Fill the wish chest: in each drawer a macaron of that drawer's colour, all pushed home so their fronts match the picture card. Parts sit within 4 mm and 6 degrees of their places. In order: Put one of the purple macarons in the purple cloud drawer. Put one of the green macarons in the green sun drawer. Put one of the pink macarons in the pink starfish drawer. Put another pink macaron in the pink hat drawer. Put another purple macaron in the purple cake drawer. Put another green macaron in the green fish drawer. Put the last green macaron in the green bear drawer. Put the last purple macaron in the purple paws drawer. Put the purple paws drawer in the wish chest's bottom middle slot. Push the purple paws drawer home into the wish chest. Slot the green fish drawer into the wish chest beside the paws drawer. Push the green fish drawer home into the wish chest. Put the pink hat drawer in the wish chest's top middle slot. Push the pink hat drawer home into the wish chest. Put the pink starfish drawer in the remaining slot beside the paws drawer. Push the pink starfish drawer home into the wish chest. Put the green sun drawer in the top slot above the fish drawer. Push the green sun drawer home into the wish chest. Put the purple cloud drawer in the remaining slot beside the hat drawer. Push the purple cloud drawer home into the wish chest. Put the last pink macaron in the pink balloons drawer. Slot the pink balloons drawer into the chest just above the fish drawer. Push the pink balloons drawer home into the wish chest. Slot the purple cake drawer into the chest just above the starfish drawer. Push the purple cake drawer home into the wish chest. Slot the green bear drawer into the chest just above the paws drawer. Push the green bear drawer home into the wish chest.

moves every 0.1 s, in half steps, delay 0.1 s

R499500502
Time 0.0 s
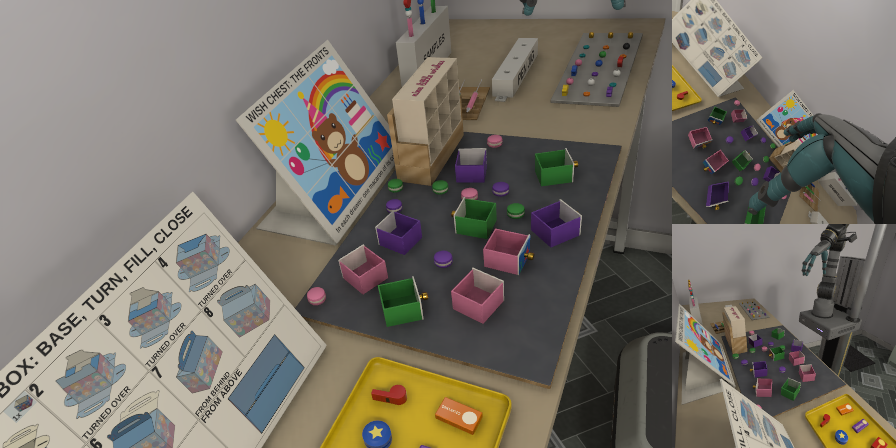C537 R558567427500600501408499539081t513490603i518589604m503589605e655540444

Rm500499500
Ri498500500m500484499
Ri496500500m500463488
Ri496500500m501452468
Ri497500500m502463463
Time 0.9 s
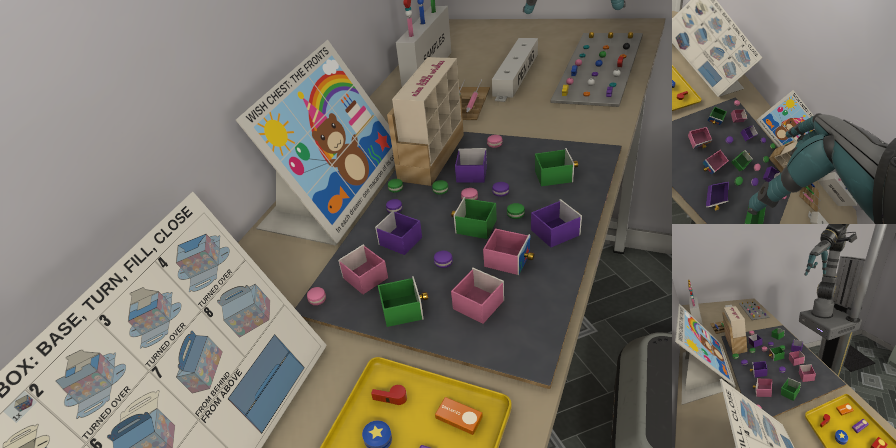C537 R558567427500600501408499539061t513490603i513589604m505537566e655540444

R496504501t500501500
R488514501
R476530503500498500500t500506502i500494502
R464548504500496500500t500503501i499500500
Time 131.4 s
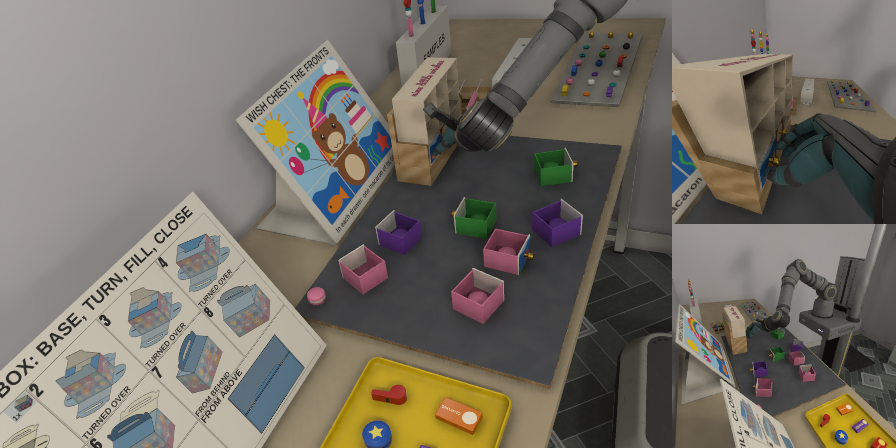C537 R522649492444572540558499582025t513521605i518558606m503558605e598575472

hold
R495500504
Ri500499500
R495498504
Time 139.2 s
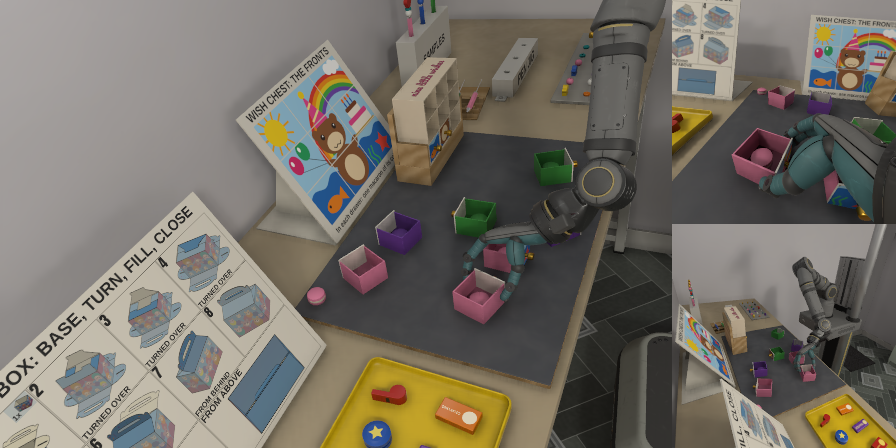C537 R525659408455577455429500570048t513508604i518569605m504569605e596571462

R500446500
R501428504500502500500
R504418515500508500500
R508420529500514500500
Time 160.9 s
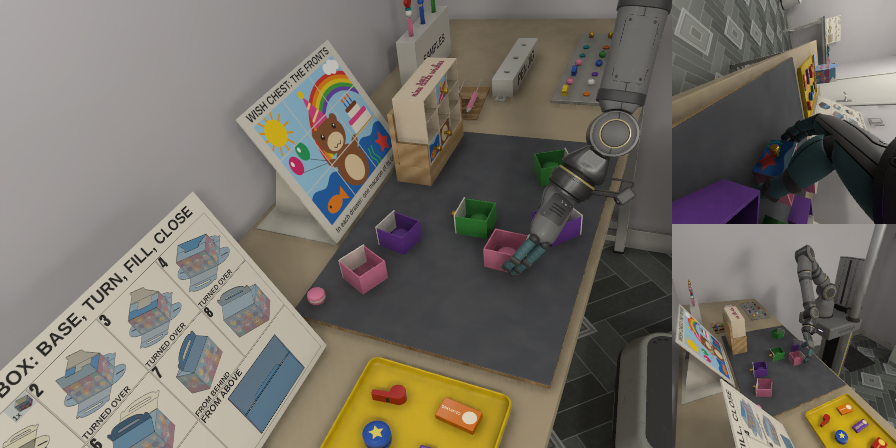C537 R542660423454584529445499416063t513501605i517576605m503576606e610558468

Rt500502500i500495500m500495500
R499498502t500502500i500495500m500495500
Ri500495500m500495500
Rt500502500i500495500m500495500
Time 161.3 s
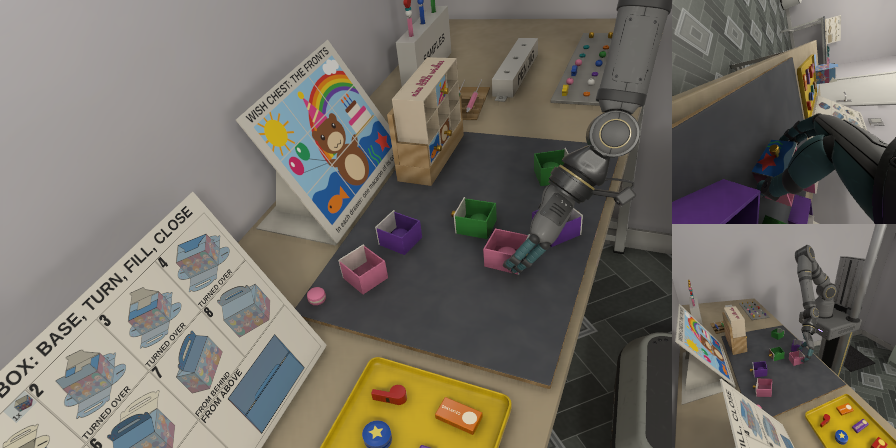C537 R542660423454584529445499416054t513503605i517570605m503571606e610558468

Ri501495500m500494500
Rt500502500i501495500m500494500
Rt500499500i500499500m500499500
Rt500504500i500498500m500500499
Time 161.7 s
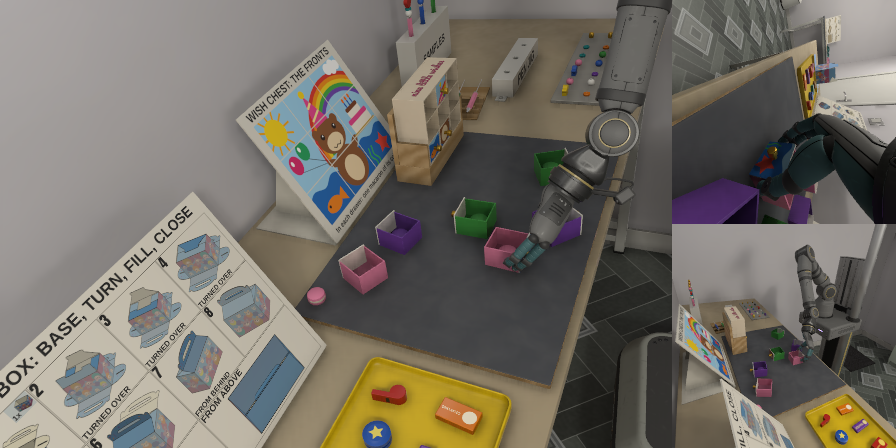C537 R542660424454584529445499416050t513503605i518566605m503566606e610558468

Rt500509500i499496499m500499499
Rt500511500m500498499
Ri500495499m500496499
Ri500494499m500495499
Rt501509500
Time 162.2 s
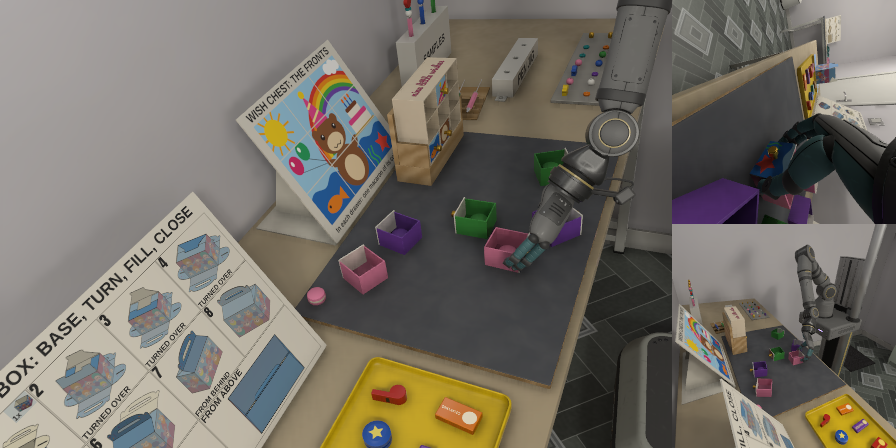C537 R542660424454584529445499416048t513505605i517566605m503566605e610558468

R501498502
R500486500
R500472500
R502448499
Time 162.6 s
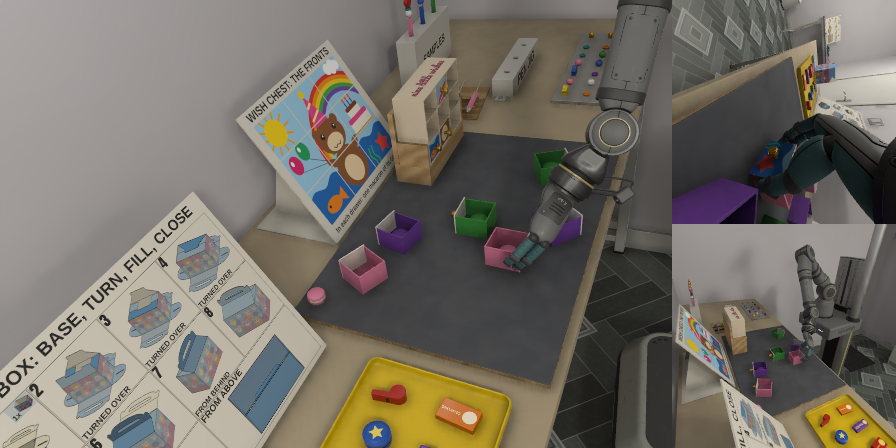C537 R542659423454584529445499416048t513505605i518565605m503566605e611557468

R502430501
R502420516
R503422539
R506444573
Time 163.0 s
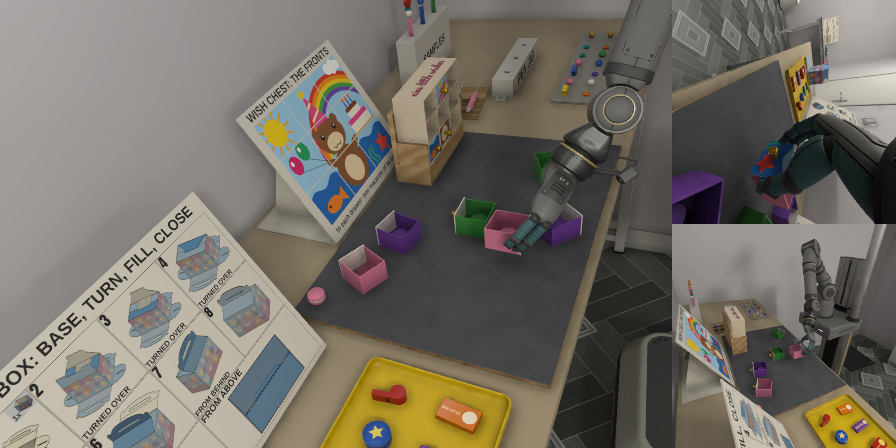C537 R542649424454584529445499416048t513505605i517565605m503566605e617551464

R510466603502498499500
R513486625
R513494635502496501500
R511498636
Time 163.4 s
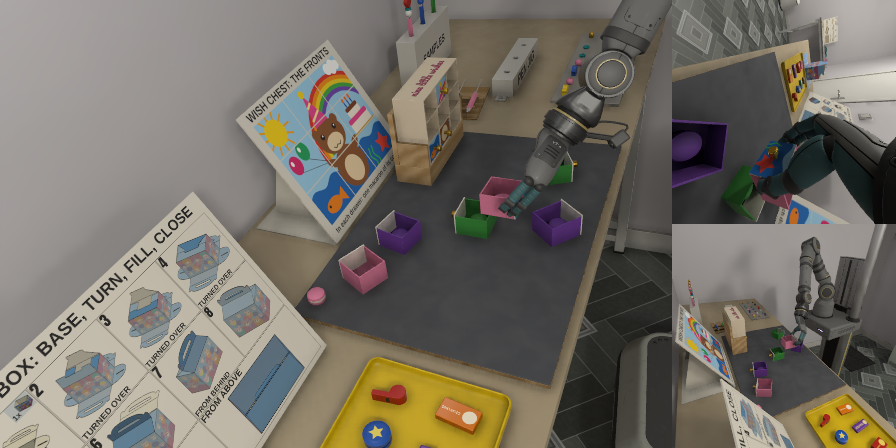C537 R543644439454584530446500416048t513505605i517565605m503565605e628549470

R511498636
R511498636502498499500t499510500m501497500
R513498635502498499500
R515500635e560544558
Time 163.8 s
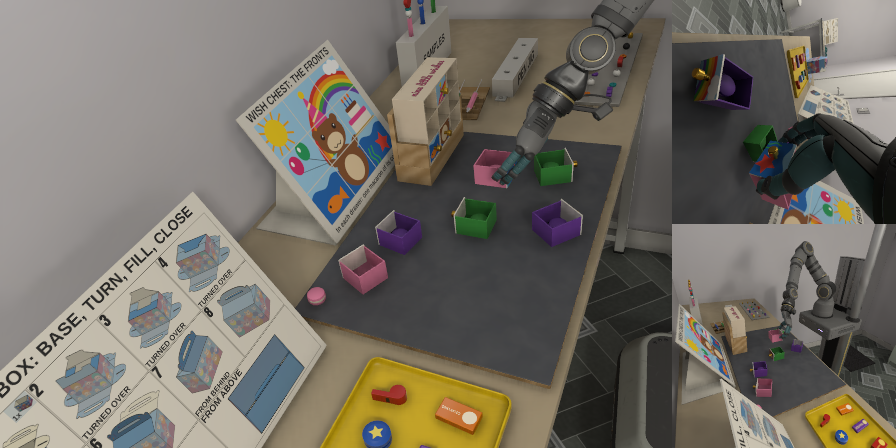C537 R545643462453583529448500415048t513505605i518565605m504566606e640556487

R515504633502498499500e554544551
R516510631e547546547
R517516628e542550544
R519520628e539552541
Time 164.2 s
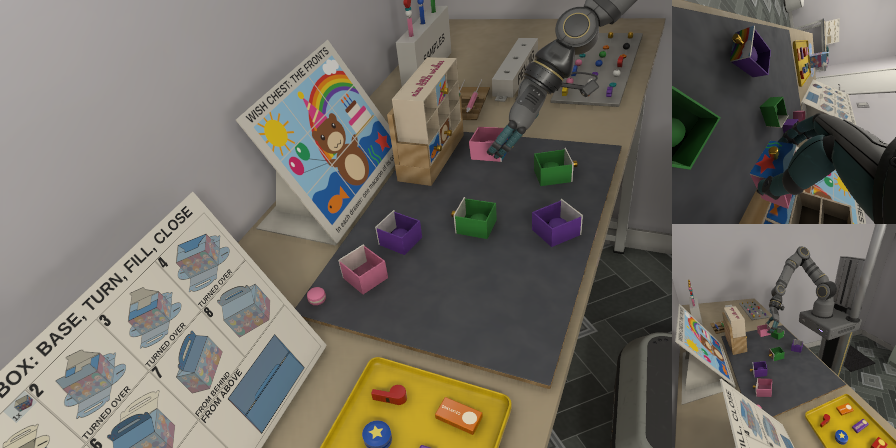C537 R547644482452583529448501414048t512505605i518565605m504566606e648564495

R521522627e535552536
R521520617e528548532
R514518600e518542526
R505512577e507532519
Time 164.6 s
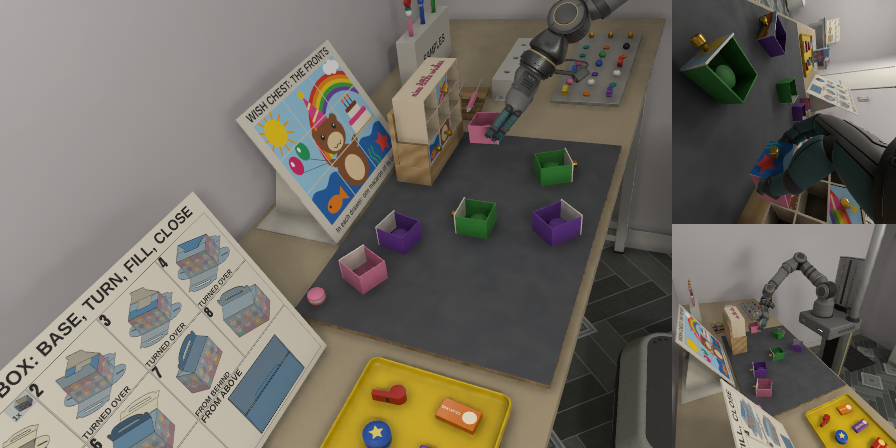C537 R550647499452583529448501414048t512505605i518565605m504566606e652570499

R495508555t501509500i500495500m499496499e496524514
R486504537e486516510
R478502527e479512508
R475500522e477510507
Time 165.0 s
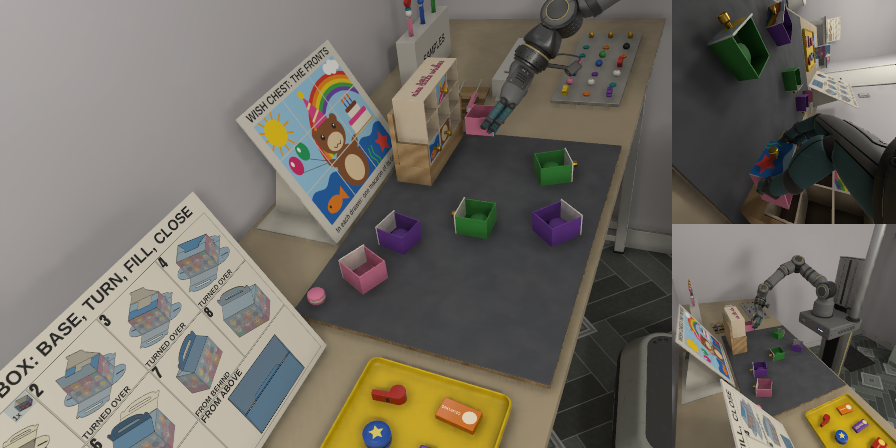C537 R549649508452583529448501414048t513505605i518565605m503566605e651575502

R474500518e476510505
R480498512e484506502
Re490504501
hold
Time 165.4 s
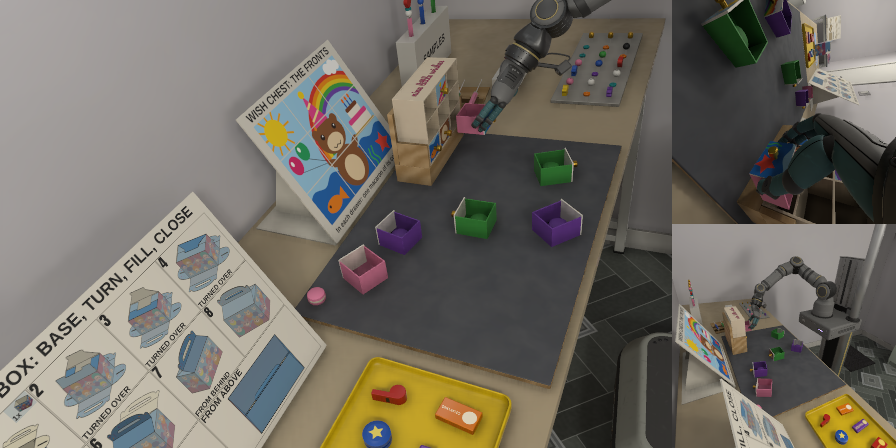C537 R546649510452583529448501414048t513505605i518565605m503566605e649576503

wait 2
R498500501501500502500
R499500502
R497500503501498502500
R495502505501496504500
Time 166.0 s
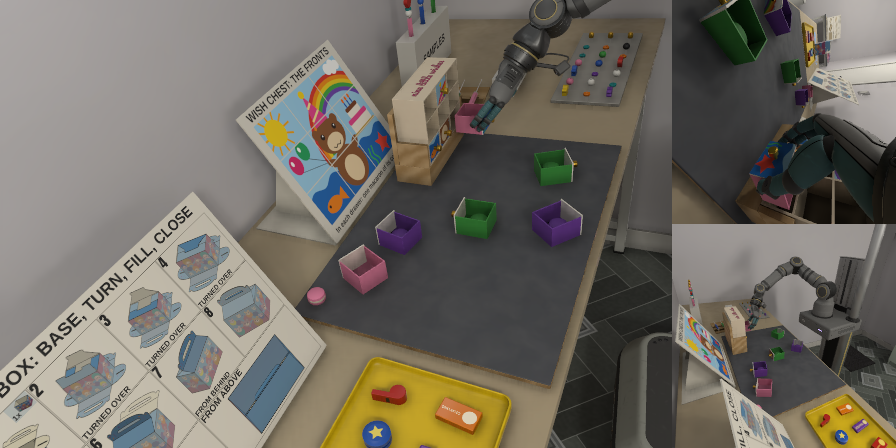C537 R545649511452582530448501414048t513505605i518565605m503566605e648577503

R493502506
R491502507499496504500
R493500504499496504500
R495500504
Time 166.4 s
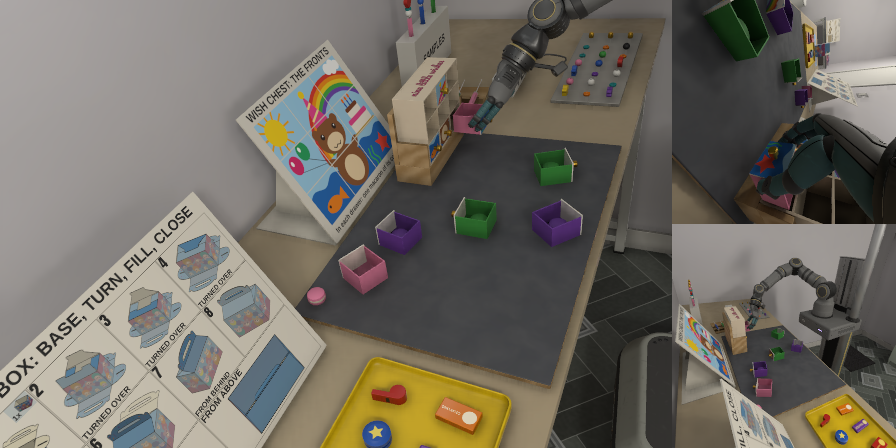C537 R544649511450582529450500413048t513505605i518565605m503566605e648578504

hold
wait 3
R498500499
R498500499499500498500
hold
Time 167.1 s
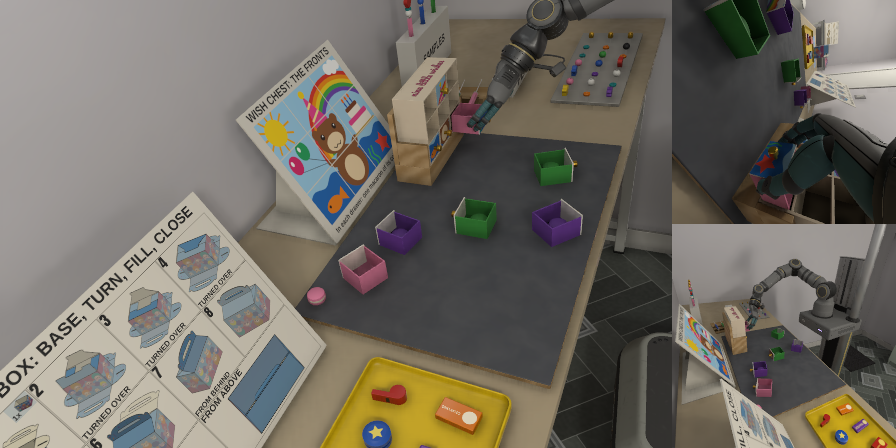C537 R544649512449581528451499413048t513505605i518565605m503566605e648580504

hold
R494500502
R491500505
R488500508
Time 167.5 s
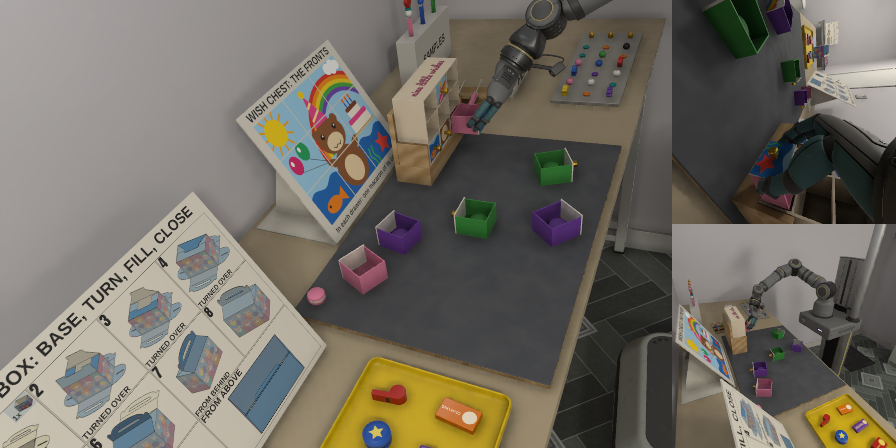C537 R544649512449581528451499413048t513505605i518565605m503566605e648579504

R488500508
R488500508502500499500
R488500508
R486500508
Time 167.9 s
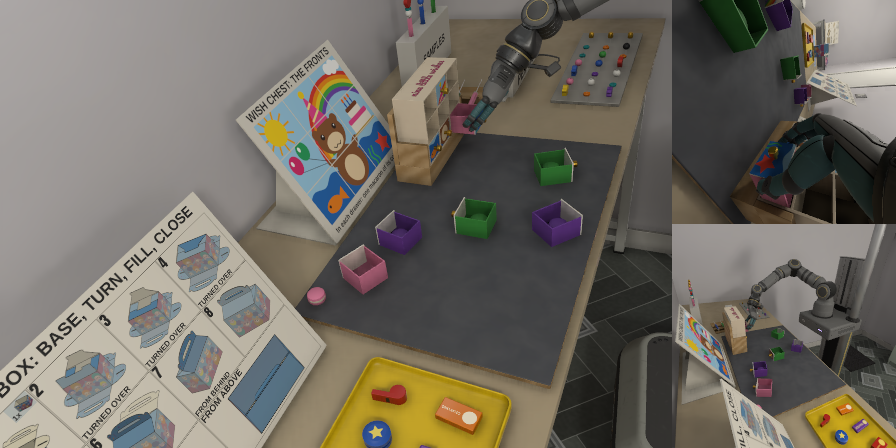C537 R542649513449582528451500413048t513505605i518565605m503566605e645580505

R486500508
R487500506
R487498506
R488498508
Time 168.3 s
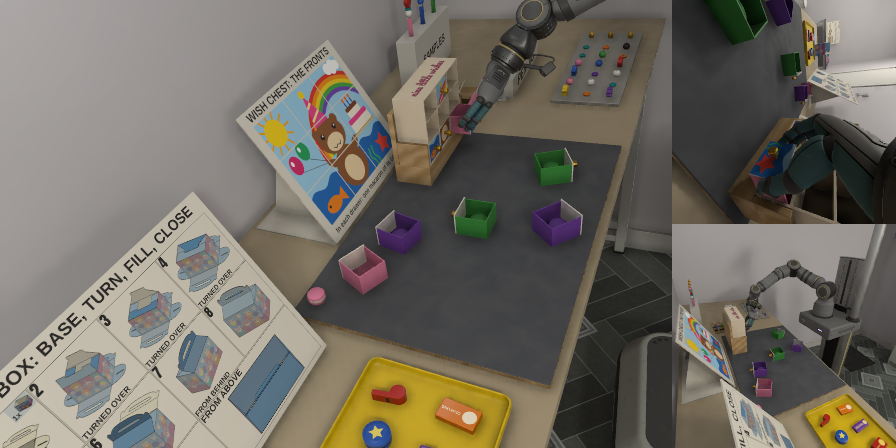C537 R540649514449581528451500413048t513505605i518565605m503566605e644581505

R486498508
R486500508
R487500506
R491500505
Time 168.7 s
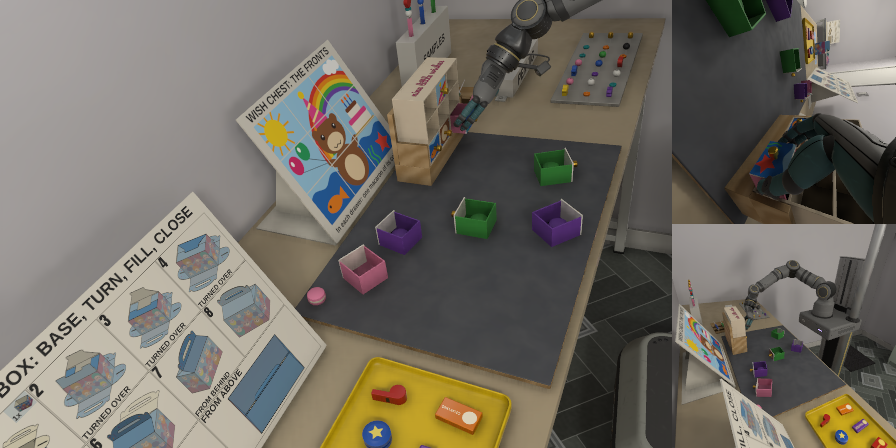C537 R537649515449581528451500413048t513505605i518565605m503566605e641582505

hold
hold
hold
R501500502t500507500i500496500m501497500
Rt500502500i500499500m500499500
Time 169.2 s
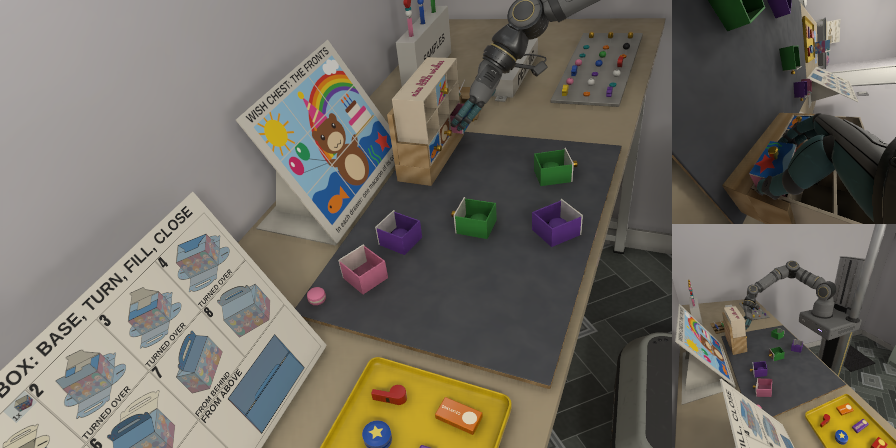C537 R537649515449581528451500413048t513505605i518565605m503566605e641582505

R502500506t500499500i500501500m500501500
R502498506t500499500i500501500
R502498506t500498500i500502500m500502500
Rt500497500i500502500m500502500
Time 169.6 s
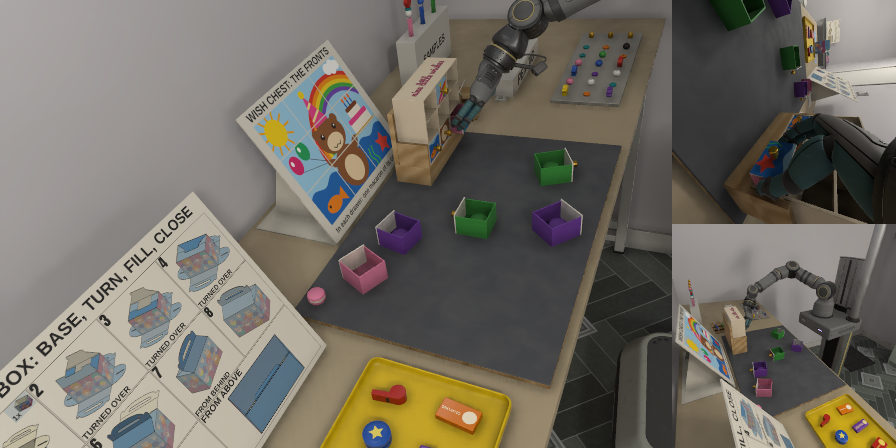C537 R537649516449581528451500413051t513504605i518567605m503567606e641582505

R504500501501496502500t500496500i500506500m500506500
R508502500501492504500t500497500i500510500m500510499
R513502496502490506500t500500499i500508500m500507500
R515502494502488508500t500502500i500503500
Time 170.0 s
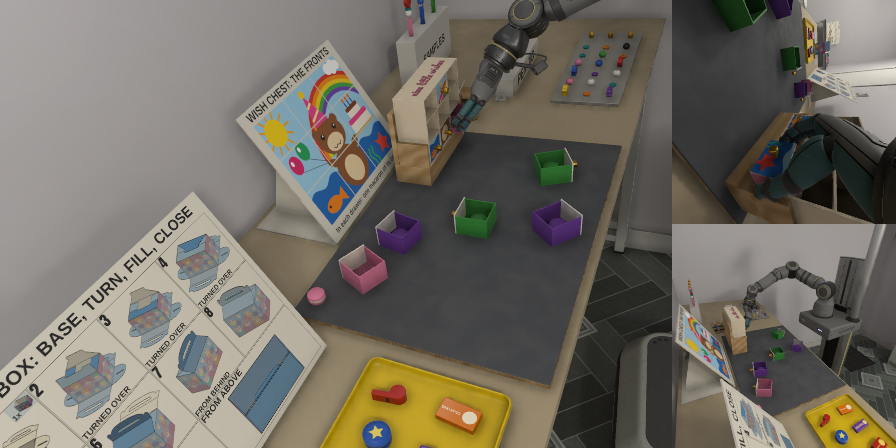C537 R537649516448581528452500412060t513500605i518573606m503573606e642583505

R516502491503488510500
R516502491503488510500m500499500
R517502493503488510500t500501500
R517502493505488509500
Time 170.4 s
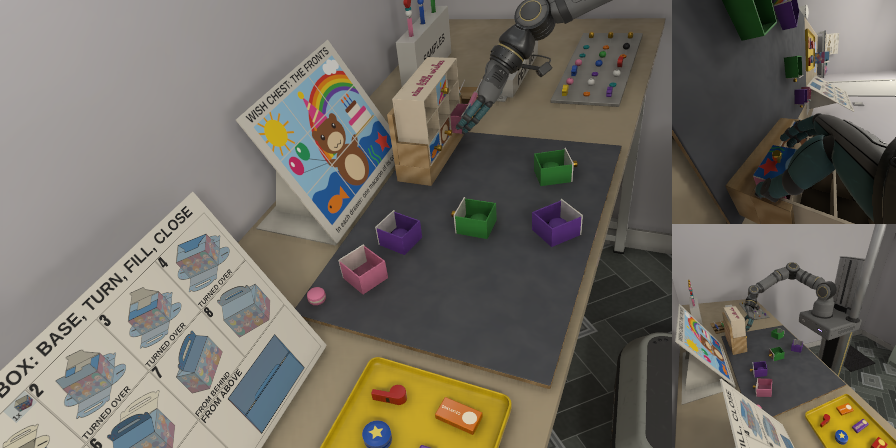C537 R540649515443578525459499409062t513502605i518576606m503577606e646586507

R517502493504488507500
R515502494504488507500
R511500495
hold
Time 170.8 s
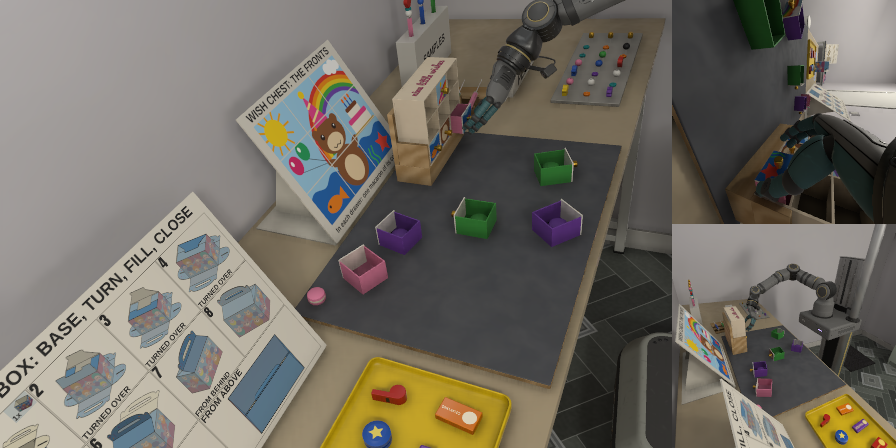C537 R542650514438575523465499406061t513503605i518576606m503576606e649588507

hold
Rt500502500i500499500m500497500
Rt500508500i500493500m500492500
Rt500511500i500489500m500488500
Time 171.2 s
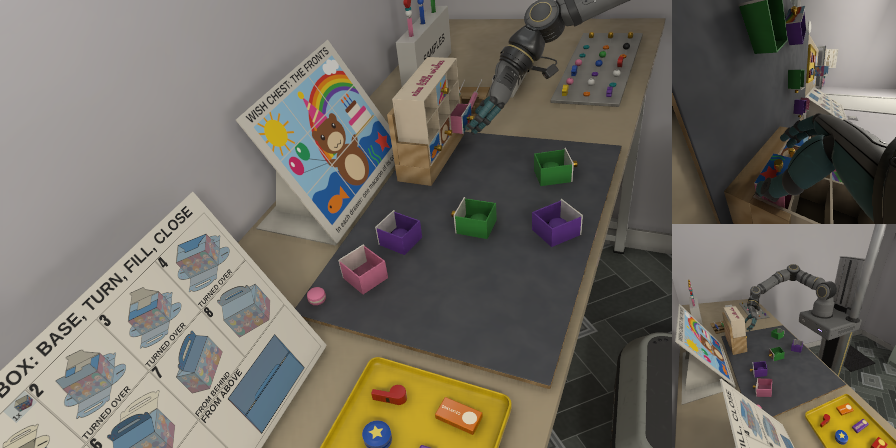C537 R543650514437574522466499406059t513503605i518576606m503575606e650588507

Rt500511500i500490500m500488500
Rt500510500i500489500m500488500
Rt500509500i500495500m500494500
Rt500503500i500494500m500496500
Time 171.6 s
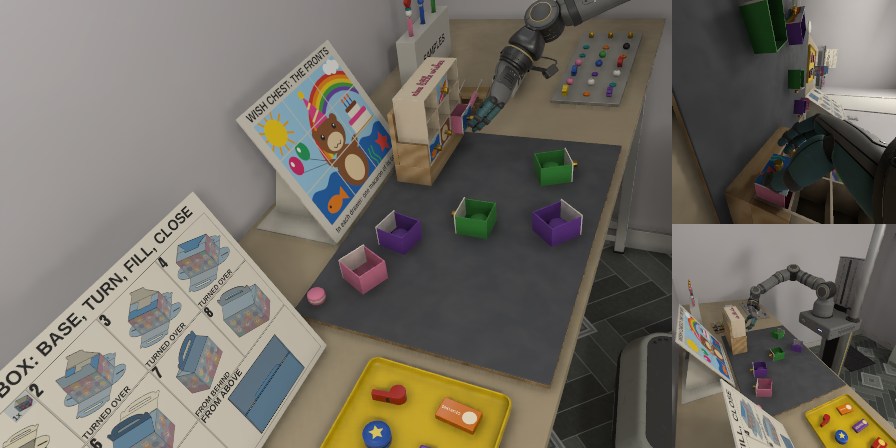C537 R543650514437574522466499406033t513516605i518563606m503560606e650588507

Rt500504500i500496500
Rt500502499i500496499m500498499
Rt500507499i500494499m500497499
Rt500501500i500499500m500499500
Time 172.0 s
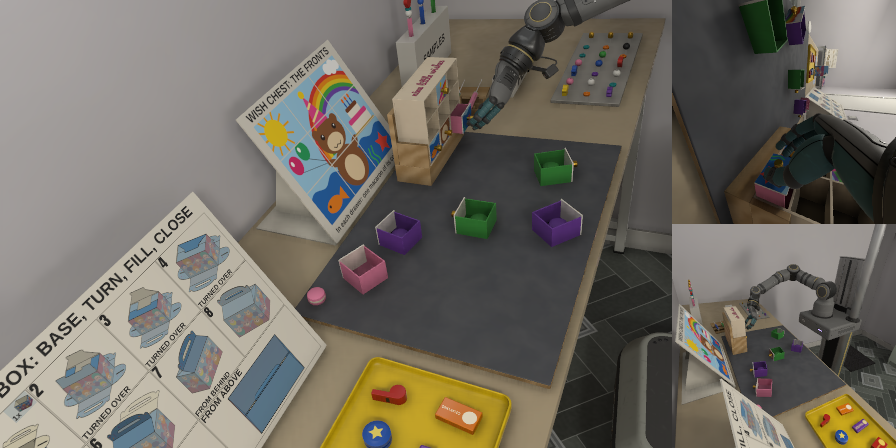C537 R543650514437574522466499406026t513520605i518558606m503558606e650588507

Ri500501500m500501500
Rm500501500
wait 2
R498500501
R493502504
R489502505
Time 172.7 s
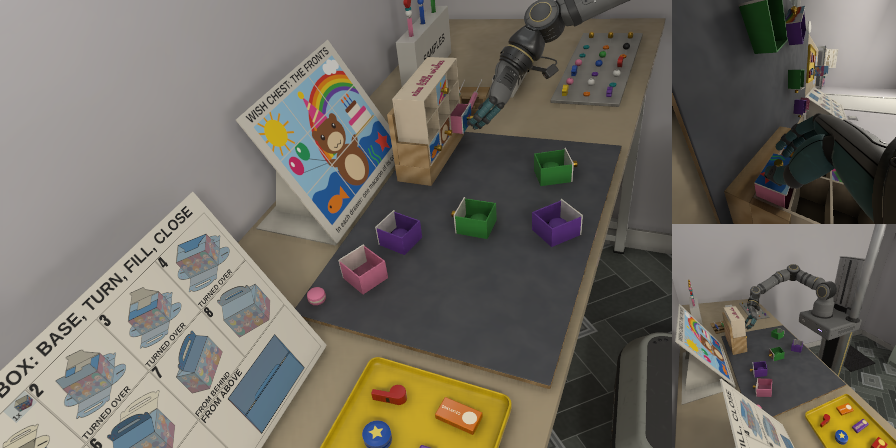C537 R543650514437574522466499406024t513521605i518558605m503557605e650588507

R488502508
R486500508
R486500508
R485500506
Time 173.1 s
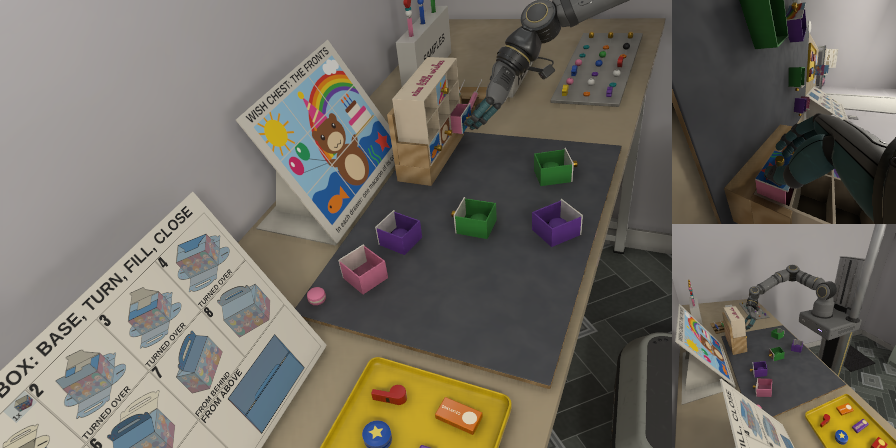C537 R541650515437574522466499406024t513521605i518558605m503557605e648589508

R485500506
R486500508
R486500508
R486500508
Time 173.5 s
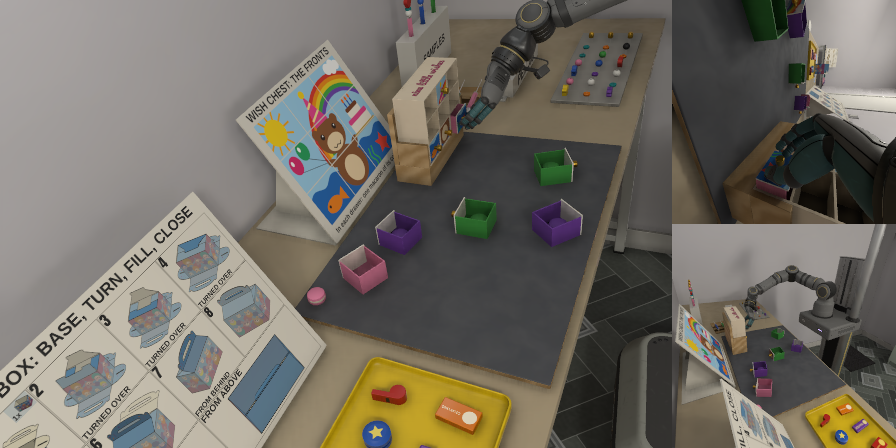C537 R539650516437574522466499406024t513521605i518558605m503557605e646590508

R488498508
R487498506
R491498505
R493498504
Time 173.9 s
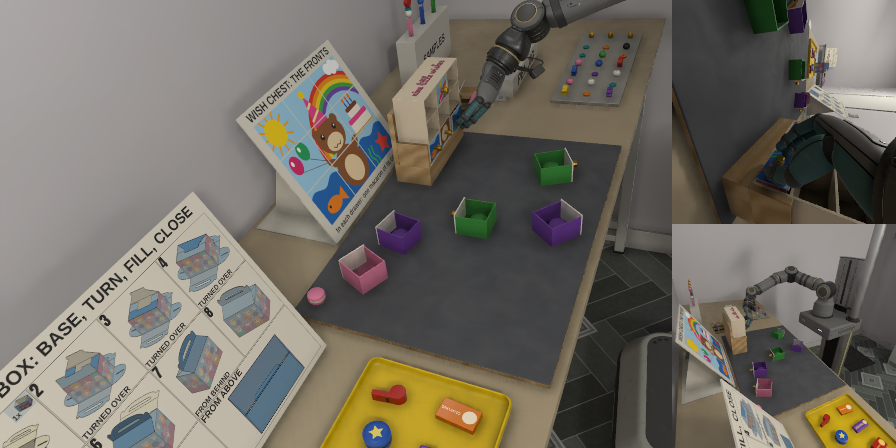C537 R537650517437574522466499406024t513521605i518558605m503557605e644590508

R495498504
hold
R495500504
hold
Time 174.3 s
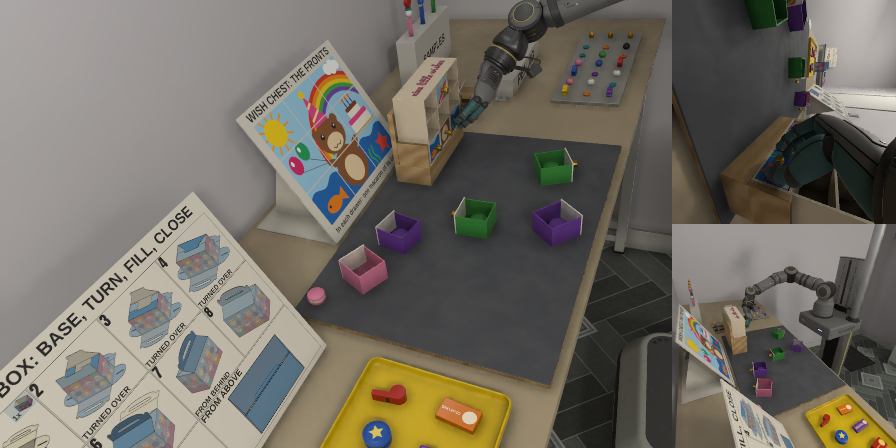C537 R536650517437574522466499406024t513521605i518558605m503557605e643591508

R495500504
R493500504m500501501
R500500500
hold
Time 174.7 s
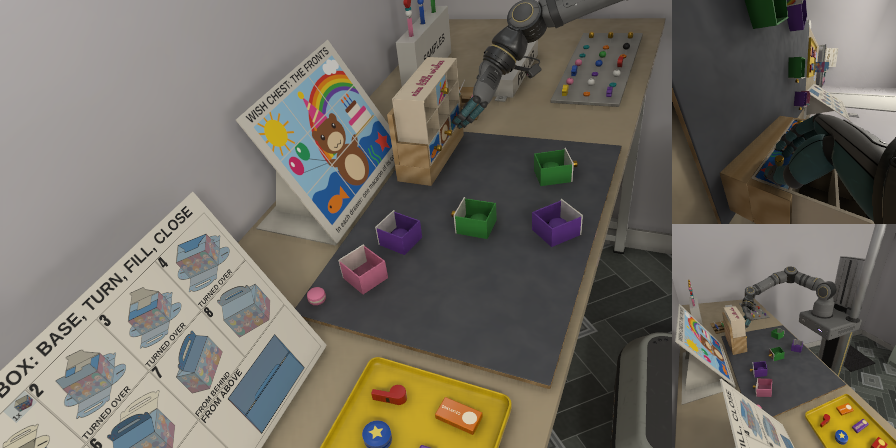C537 R536650518437574522466499406024t513521605i518558605m504557605e642591508

hold
hold
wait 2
R509498493
R521496486t500498500i500502500m500503500
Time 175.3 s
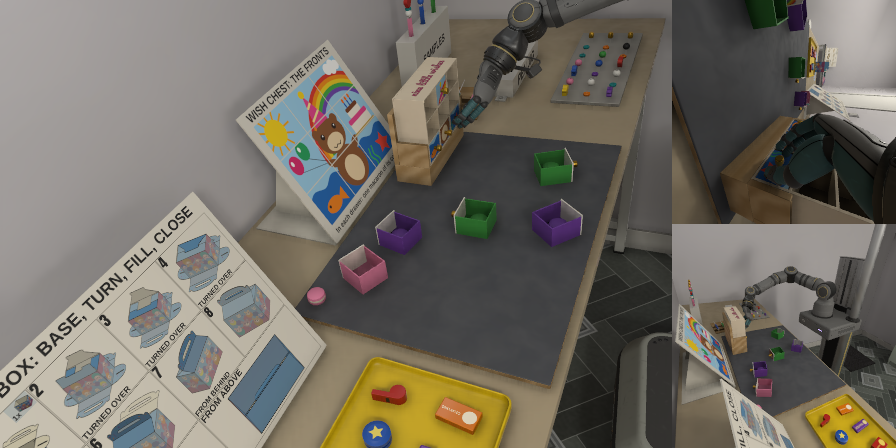C537 R536650517437574522466499406024t513521605i518558605m504558605e643591508

R540490474
R558482461t500498500i500502500
R574472446t500496500i500504500m500504500
R585464434t500497500i500502500m500502500
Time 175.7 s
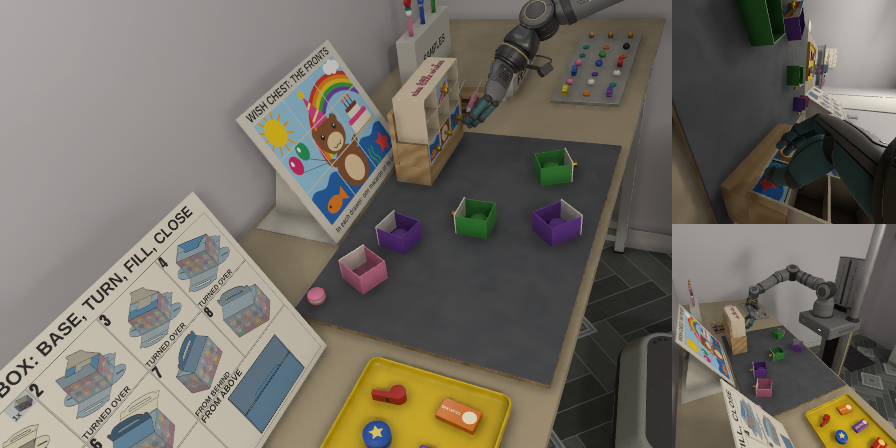C537 R543648513437574523466499406029t513519605i518560605m504561605e651586507

R591460424t500493500i500507500m500506500
R594460420498496499500t500498500i500502500m500501500
R595466417496490495500t500493500i500507500m500506500
R595474417497482490500t500498500i500501500m500501500
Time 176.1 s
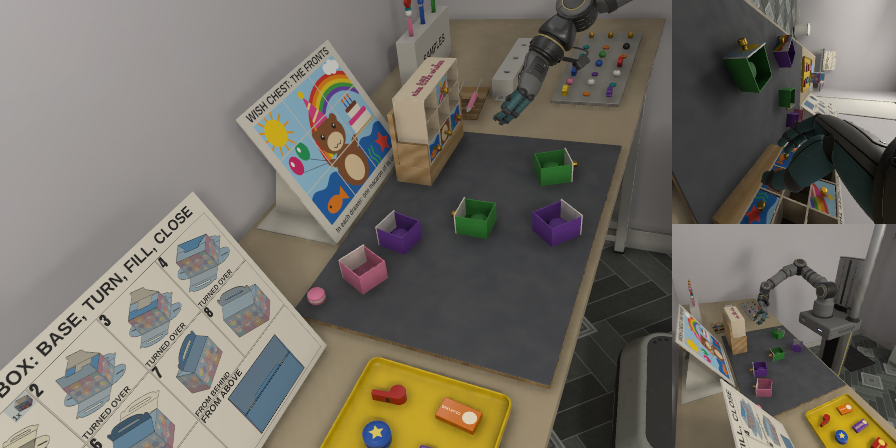C537 R556642502437574523466499406038t513514605i518565605m503565605e662580503

R597486416497476488500t500493500i500507500m500507500
R597492416496470485500t500498500i500501500m500502500
R597498418495466483500t500493500i500506500m500507500
R592504422495466483500t500498500i500501500m500502500
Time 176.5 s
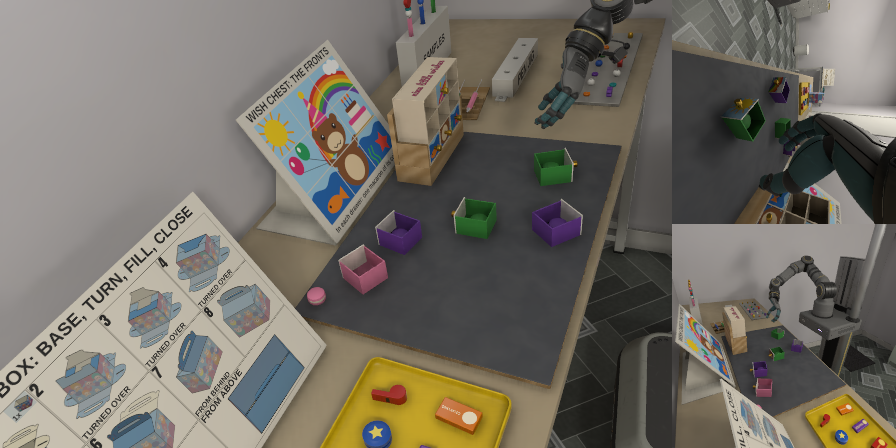C537 R571640490439578514477500403048t513509605i518569605m503569605e674575496

R572520432496468485500t500493500i500507500m500507500
R549538445497474488500t500492500i500508500m500508500
R515554465497482490500
R493562481
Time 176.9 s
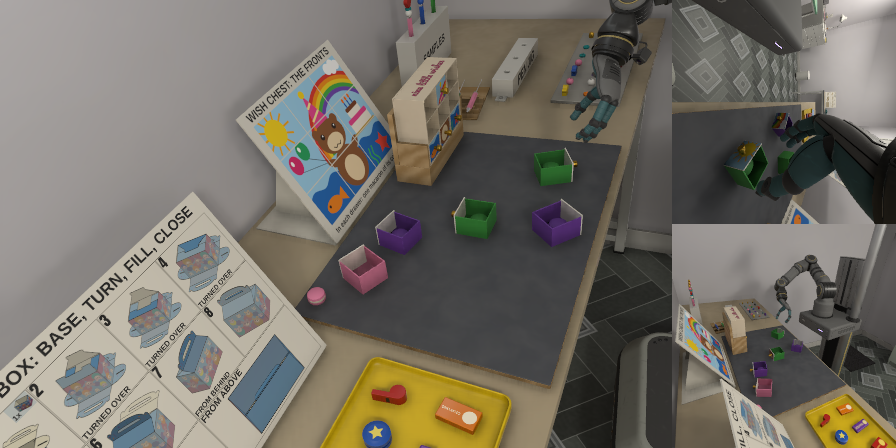C537 R582643479444583504493499400063t513502605i518577605m503577606e679573492

R479558493
R479546498
R485530500
hold
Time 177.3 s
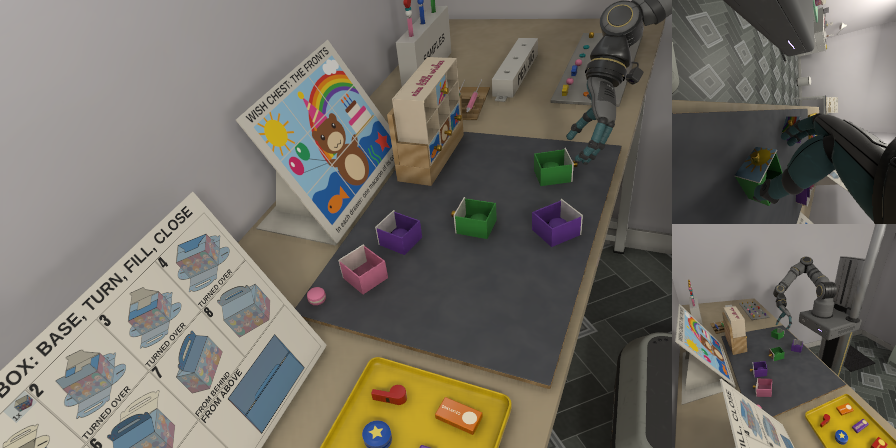C537 R580652477445584501496499400068t513499605i518579605m503580605e674576497

hold
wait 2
R494508500
R490516501
R484526502
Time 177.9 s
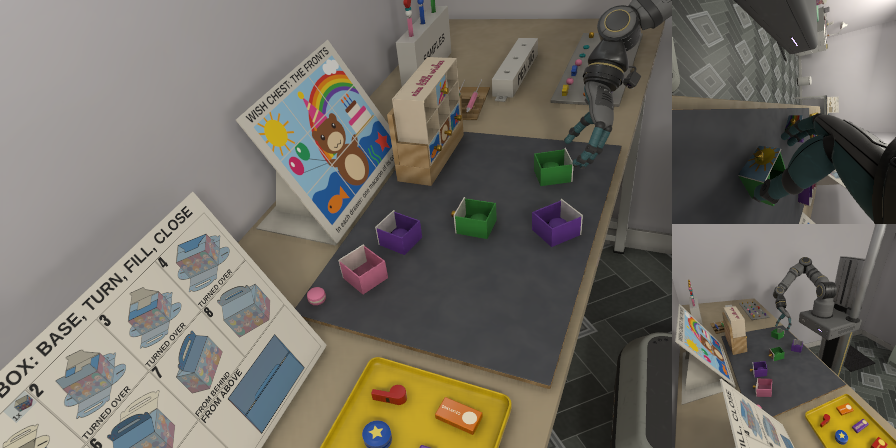C537 R579653477445584502496499400068t513499605i518579605m503580605e673577498

R480530504
R480530504
R484526502502500499500
R490518501
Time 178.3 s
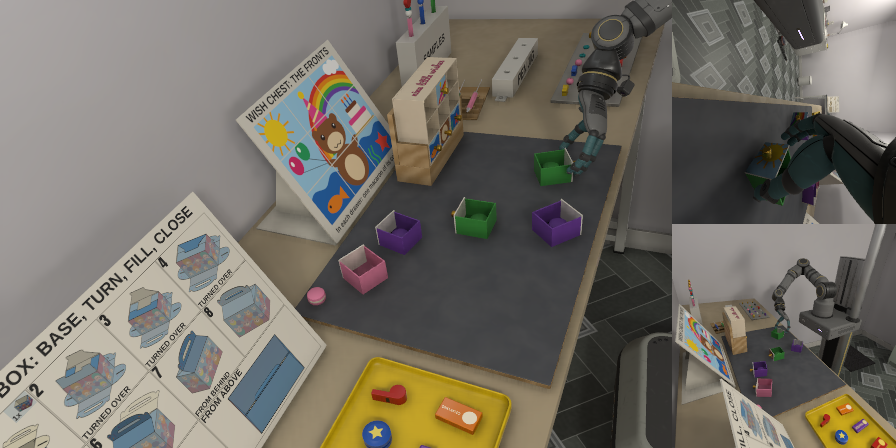C537 R577657478445584501496499400068t513499605i518579605m503580605e669580501

hold
hold
Rt500502500i500497500m500498500
Rt500504500i500495500m500495500
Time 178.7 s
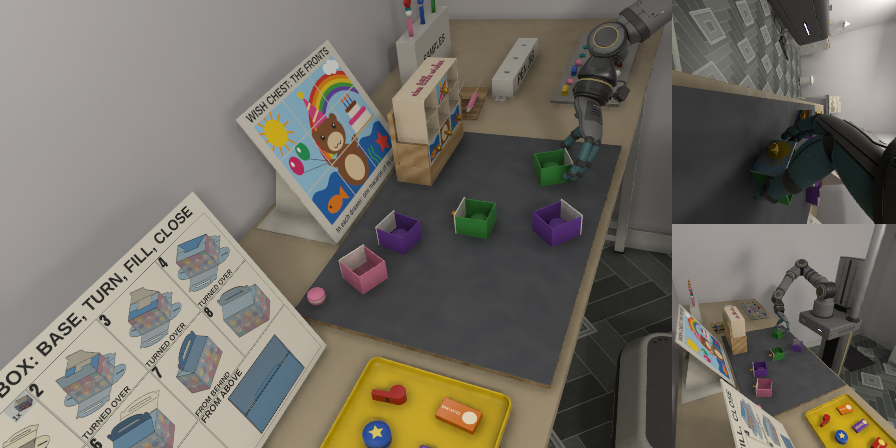C537 R575660478445584502496500400068t513499605i518579605m503580605e667581502

Ri500495500
Rt500503500i500495500m500495500
Rt500503500i500495500m500495500
Rt500503500i500495500m500495500
